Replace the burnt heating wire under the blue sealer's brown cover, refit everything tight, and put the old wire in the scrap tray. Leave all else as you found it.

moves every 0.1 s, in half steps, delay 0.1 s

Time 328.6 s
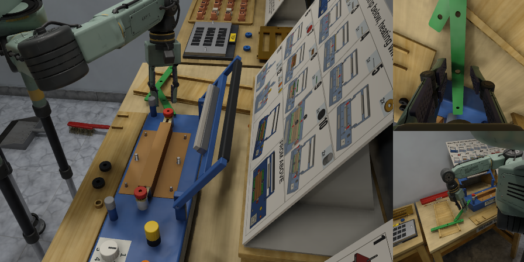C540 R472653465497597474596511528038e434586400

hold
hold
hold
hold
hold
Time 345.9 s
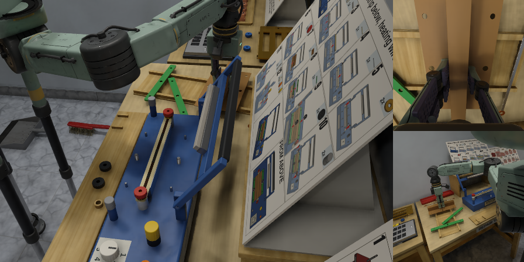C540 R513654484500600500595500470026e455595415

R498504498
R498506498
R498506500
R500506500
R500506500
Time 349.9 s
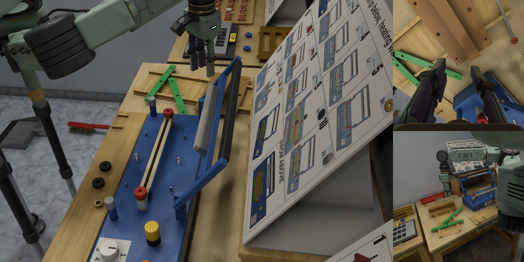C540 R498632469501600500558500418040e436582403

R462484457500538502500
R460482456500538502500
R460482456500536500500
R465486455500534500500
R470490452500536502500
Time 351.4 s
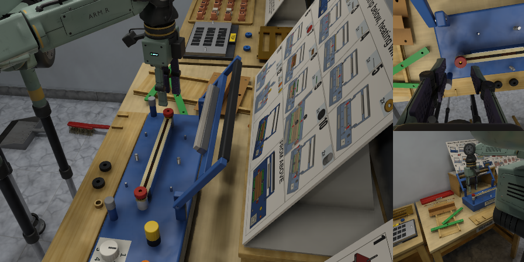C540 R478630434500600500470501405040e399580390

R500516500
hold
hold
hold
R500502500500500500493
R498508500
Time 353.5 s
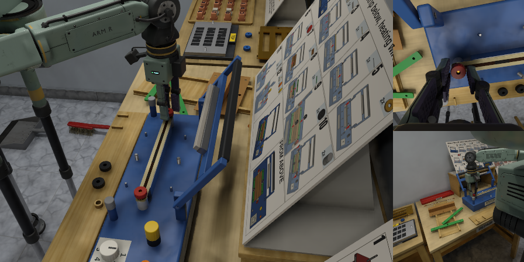C540 R477639434500600499469499405024e400583388

hold
hold
hold
hold
hold
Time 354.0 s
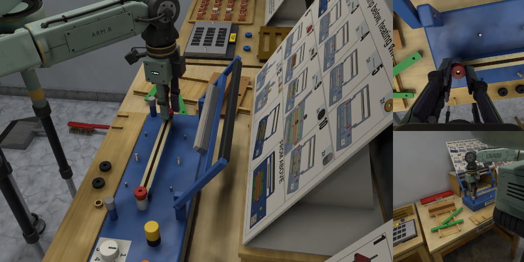C540 R477639434500600500469500405022e399584388

hold
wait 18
R500500500500500500514
R500500500500500500513
hold
hold
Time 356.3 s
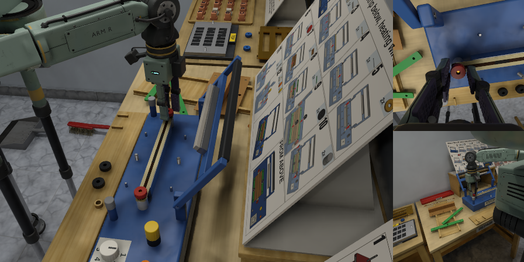C540 R477639434500600500469500405031e400584388

hold
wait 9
Re502508498
Re511536488
Re521564480
Re527576481
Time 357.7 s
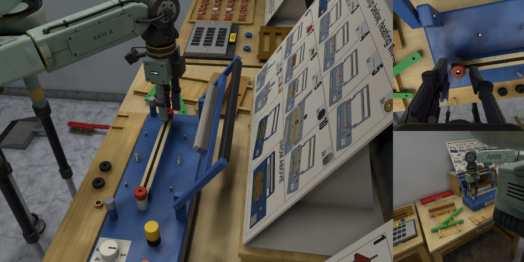C540 R477639434500600500469500405036e400587387

Re529580488
Re532578493
Re533578497
Re536574502
Re534564503
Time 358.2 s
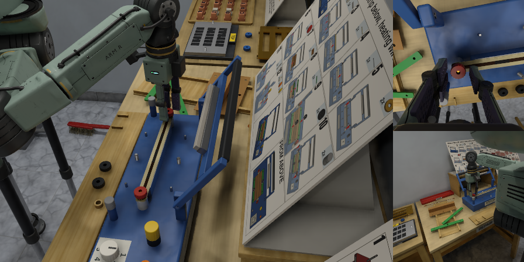C540 R477639434500600500469500405036e408608384

hold
hold
hold
hold
R500500500500502500500
hold
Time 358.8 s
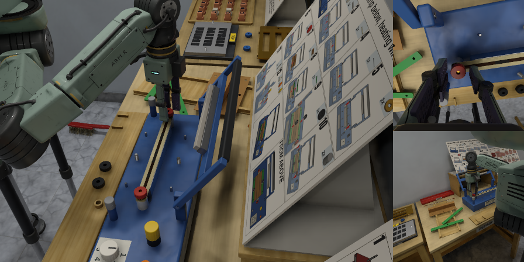C540 R477639434500600500469500405036e412617385

R500500500500502500500
hold
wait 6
R500500500500500500464
hold
hold
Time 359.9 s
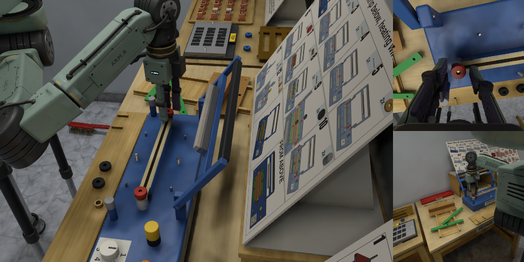C540 R477639434500600500468500405035e412617385

hold
hold
hold
hold
hold
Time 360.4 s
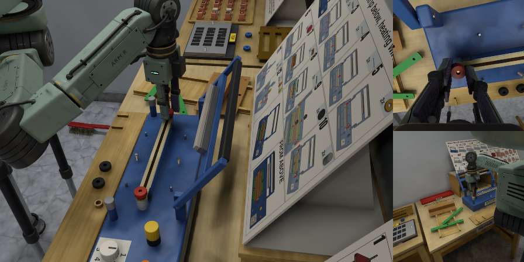C540 R477639434500600500468499405023e412617385

hold
hold
hold
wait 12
R500500500500490500500
R500500500500462500500
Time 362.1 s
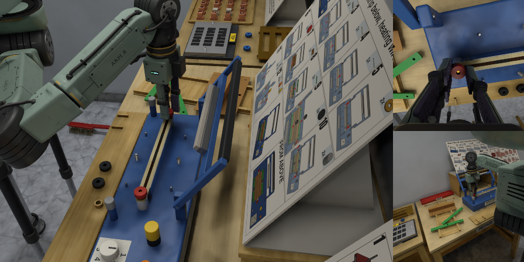C540 R477639434500600499468499405022e412616385

R500500500500438500500
R500500500500428500500
R500500500500428500500
R500500500500426500500
R500500500500428500500
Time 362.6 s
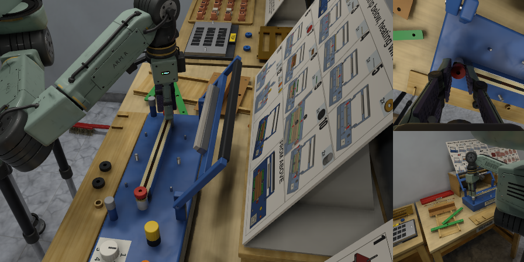C540 R477639434500600499527499404022e413619385

R500500502500428500500
R500500502500428500500
R500500502500428500500
R500500500500430500500
R500500500500428500500
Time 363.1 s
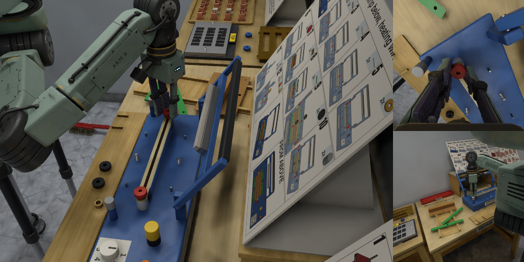C540 R477639434500600500582500442022e413619385

R500500500500428500500
R500500500500430500500
R500500500500428500500
R500500500500428500500
R500500500500430500500
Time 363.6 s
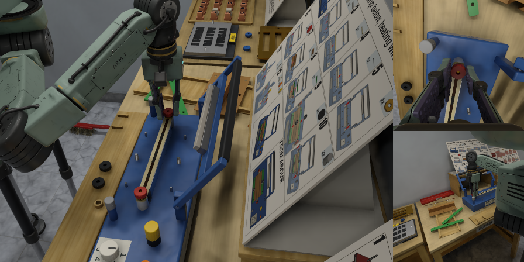C540 R478639434500600500600500507022e413620385

R500500500500428500500
R500500500500428500500
R500500500500428500500
R500500500500430500500
R500500500500430500500
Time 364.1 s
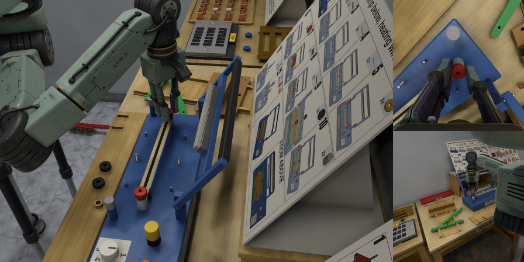C540 R478639434500600500573500568022e414620385

R500500500500428500500
R500500500500426500500
R500500500500428500500
R500498500500430500500
R500498500500430500500
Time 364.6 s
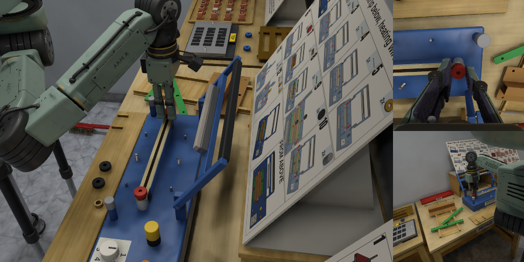C540 R478639434500600500514500599022e414619385

R500498500500440500500
R500500500500468500500
R500500500500490500500
hold
hold
